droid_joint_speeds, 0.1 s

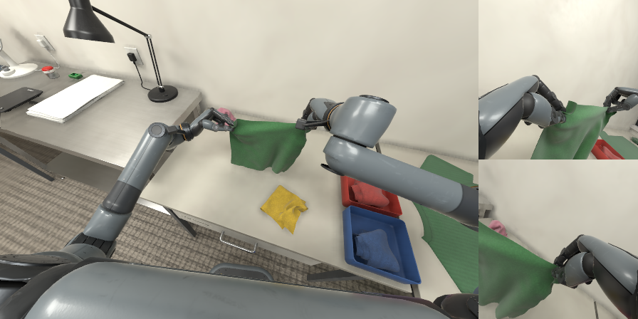R joints 35 71 -38 143 27 -81 78, 527 -155 1093, 31 6 -95, 95 -6 31, 0, tips 19 46 121, 24 57 125, 6 44 123, -14 43 56. L joints 9 32 -6 113 102 -44 8, 556 82 1050, -7 -97 -25, -91 16 -37, 0, tips 16 -38 125, 24 -51 125, 6 -49 124, -14 -43 56. Torso joints 672. Base. Head 6 52. Camera 125 8 1420, 61 6 -79, 10 -99 0

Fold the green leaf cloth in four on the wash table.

[0.34, -0.20, -0.34, -0.10, -0.10, -0.44, -0.11, 1.00, 0.000, 0.000, 0.000, 0.000, 0.000, 0.000, 0.000, 0.000, 0.000, 0.000, 0.000, 0.000, 0.01, -0.24, 0.11, -0.24, 0.36, -0.20, -0.38, 1.00, 0.000, 0.000, 0.000, 0.000, 0.000, 0.000, 0.000, 0.000, 0.000, 0.000, 0.000, 0.000, 0.000, 0.000, 0.000, 0.00, 0.00, 0.00]
